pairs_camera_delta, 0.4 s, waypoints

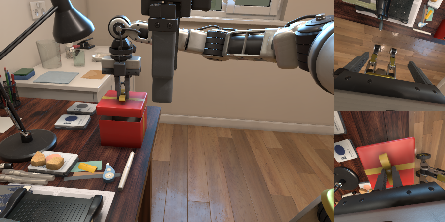R -142 -53 786, -4 90 44, 100 4 1, 16. L 0 -48 310, -4 90 44, 8 -44 90, 110. Camera 467, 4 -90 -44

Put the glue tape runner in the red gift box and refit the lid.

R: position x=+34 y=-65 z=+113 rotation rx=+0.1 ry=-0.1 rz=+0.2 grip=-15 | L: position x=+0 y=+0 z=+0
